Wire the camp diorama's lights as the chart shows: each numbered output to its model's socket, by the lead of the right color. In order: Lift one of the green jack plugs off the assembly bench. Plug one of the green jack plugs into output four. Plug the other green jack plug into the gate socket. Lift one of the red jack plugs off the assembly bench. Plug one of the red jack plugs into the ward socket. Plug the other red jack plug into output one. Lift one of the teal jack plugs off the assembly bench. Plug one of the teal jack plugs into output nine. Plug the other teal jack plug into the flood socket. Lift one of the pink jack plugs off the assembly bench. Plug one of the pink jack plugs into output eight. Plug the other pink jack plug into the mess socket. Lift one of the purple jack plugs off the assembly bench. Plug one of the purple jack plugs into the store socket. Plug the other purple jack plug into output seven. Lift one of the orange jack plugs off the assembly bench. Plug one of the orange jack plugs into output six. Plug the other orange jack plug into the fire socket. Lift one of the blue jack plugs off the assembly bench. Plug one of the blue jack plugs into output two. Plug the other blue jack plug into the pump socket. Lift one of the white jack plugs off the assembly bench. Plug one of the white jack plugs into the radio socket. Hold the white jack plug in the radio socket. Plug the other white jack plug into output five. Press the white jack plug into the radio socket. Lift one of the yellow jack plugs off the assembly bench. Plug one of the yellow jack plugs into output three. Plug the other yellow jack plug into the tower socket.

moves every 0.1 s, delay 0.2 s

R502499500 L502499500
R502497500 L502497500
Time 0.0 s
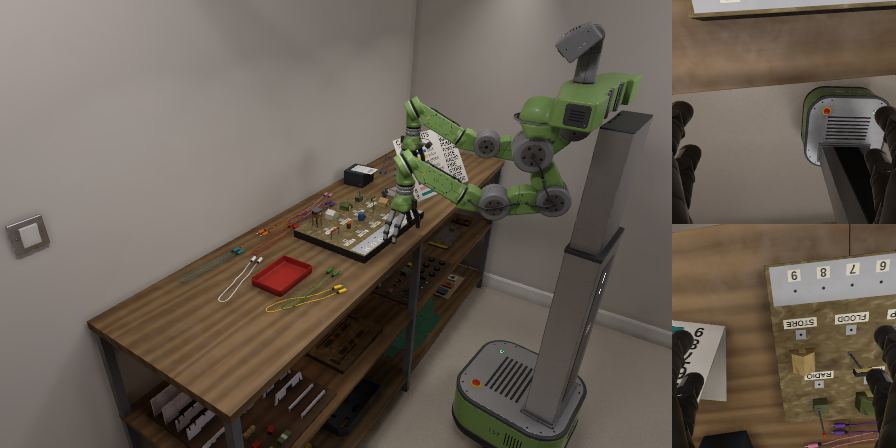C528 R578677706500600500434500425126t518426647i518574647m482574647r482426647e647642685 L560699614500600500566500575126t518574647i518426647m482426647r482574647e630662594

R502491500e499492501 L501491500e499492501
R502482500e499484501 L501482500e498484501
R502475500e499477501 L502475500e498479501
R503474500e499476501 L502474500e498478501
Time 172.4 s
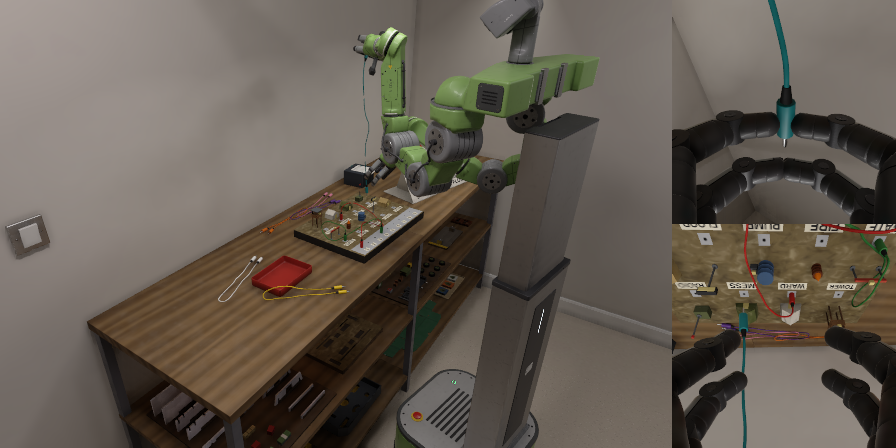C528 R539667663452582532444500417060t518462647i518538646m482538647r482462646e635650620 L530556683476517596407466483006t518512630i518489630m482495631r482506631e553619605

hold
hold
hold
hold
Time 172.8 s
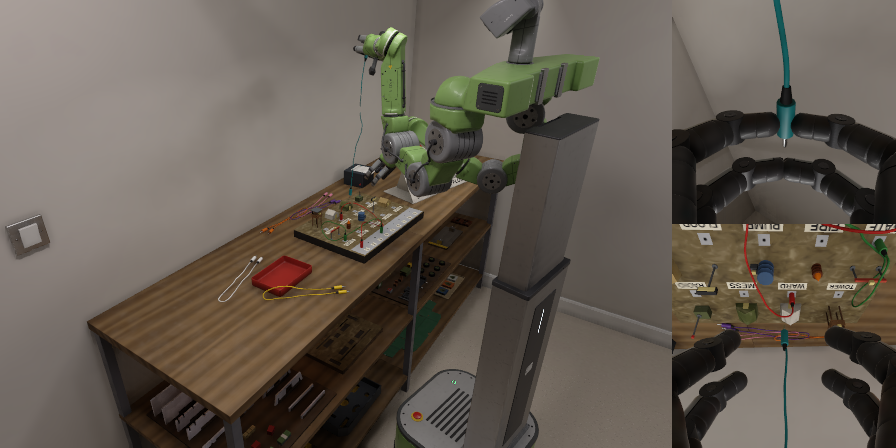C528 R539667663452582532444500417060t518462647i518538646m482538647r482462646e635650620 L530556683476517596407466483006t518512630i518489630m482495631r482506631e553619605

hold
hold
hold
hold
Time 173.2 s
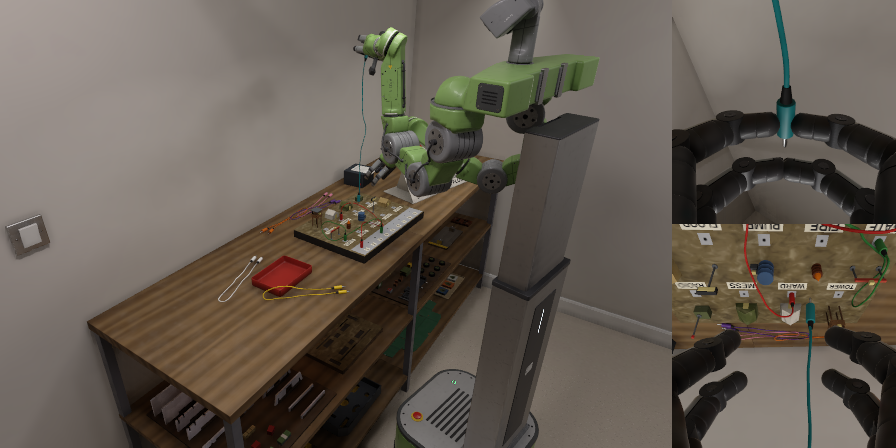C528 R539667663452582532444500417060t518462647i518538646m482538647r482462646e635650620 L530556683476517596407466483006t518512630i518489630m482495631r482506631e553619605

hold
hold
hold
hold
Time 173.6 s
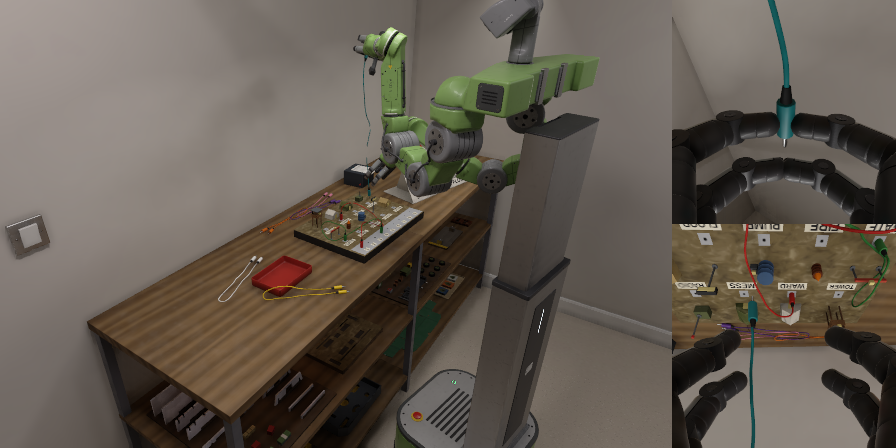C528 R539667663452582532444500417060t518462647i518538646m482538647r482462646e635650620 L530556683476517596407466483006t518512630i518489630m482495631r482506631e553619605

hold
hold
hold
hold
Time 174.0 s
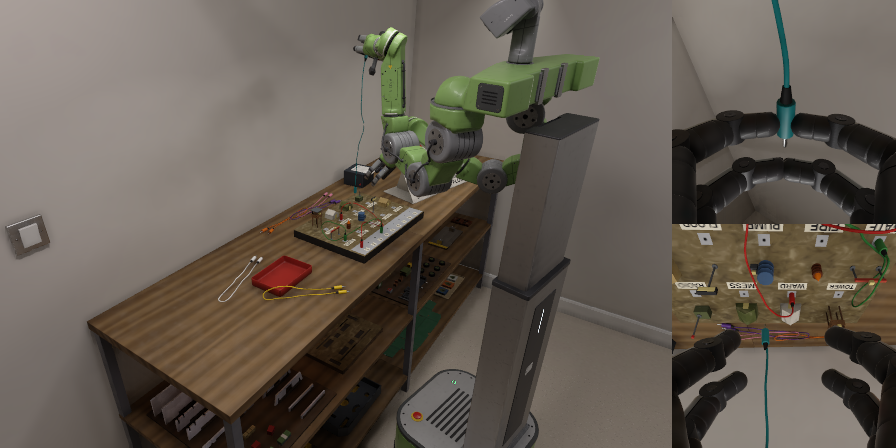C528 R539667663452582532444500417060t518462647i518538646m482538647r482462646e635650620 L530556683476517596407466483006t518512630i518489630m482495631r482506631e553619605

hold
hold
hold
hold
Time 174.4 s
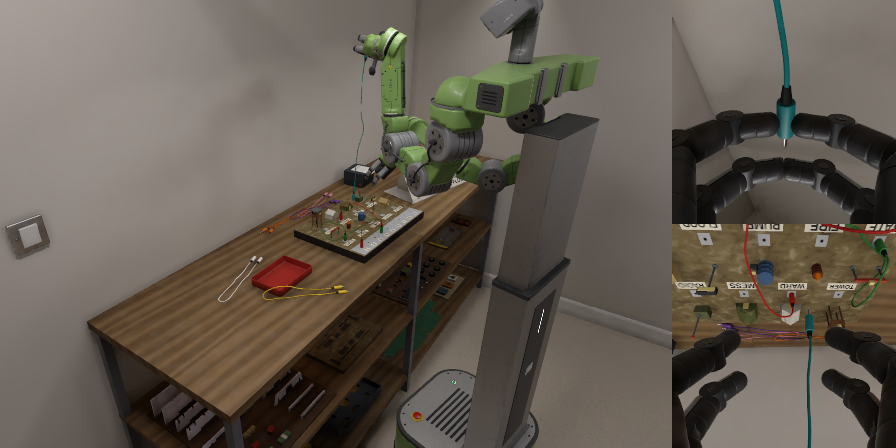C528 R539667663452582532444500417060t518462647i518538646m482538647r482462646e635650620 L530556683476517596407466483006t518512630i518489630m482495631r482506631e553619605

hold
hold
hold
hold
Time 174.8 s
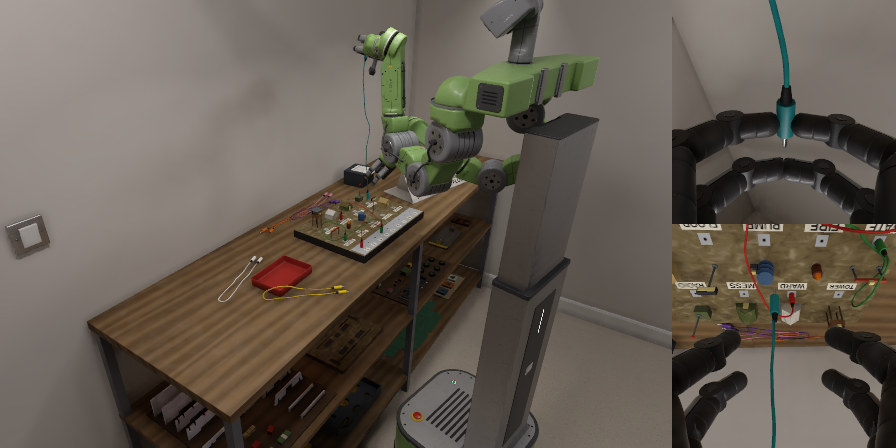C528 R539667663452582532444500417060t518462647i518538646m482538647r482462646e635650620 L530556683476517596407466483006t518512630i518489630m482495631r482506631e553619605

hold
hold
hold
hold
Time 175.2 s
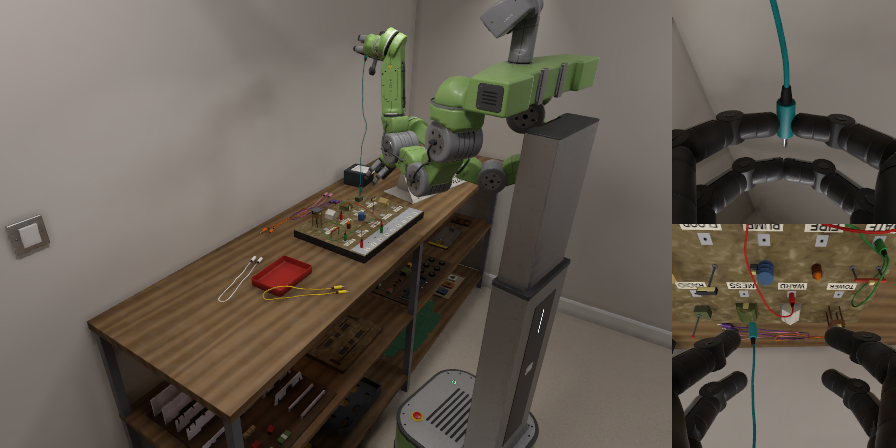C528 R539667663452582532444500417060t518462647i518538646m482538647r482462646e635650620 L530556683476517596407466483006t518512630i518489630m482495631r482506631e553619605

hold
hold
hold
hold
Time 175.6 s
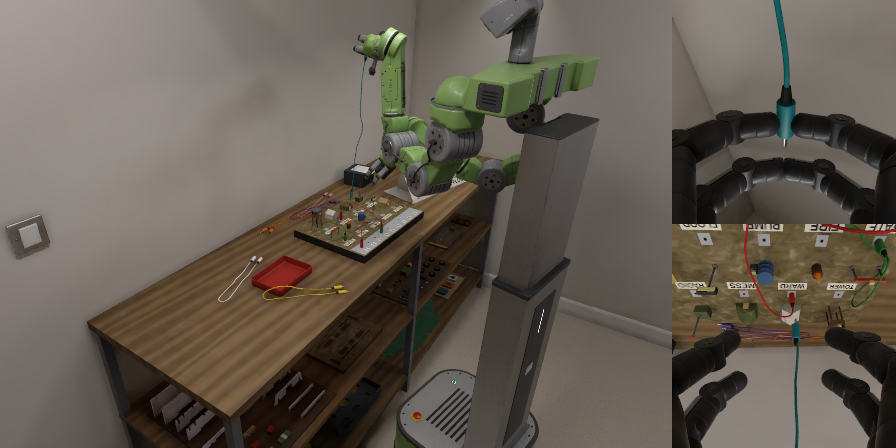C528 R539667663452582532444500417060t518462647i518538646m482538647r482462646e635650620 L530556683476517596407466483006t518512630i518489630m482495631r482506631e553619605

hold
hold
hold
hold
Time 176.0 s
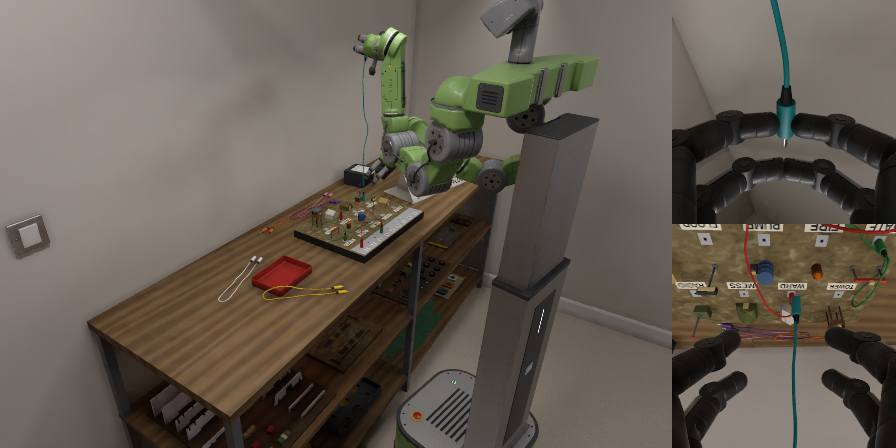C528 R539667663452582532444500417060t518462647i518538646m482538647r482462646e635650620 L530556683476517596407466483006t518512630i518489630m482495631r482506631e553619605

hold
hold
hold
hold
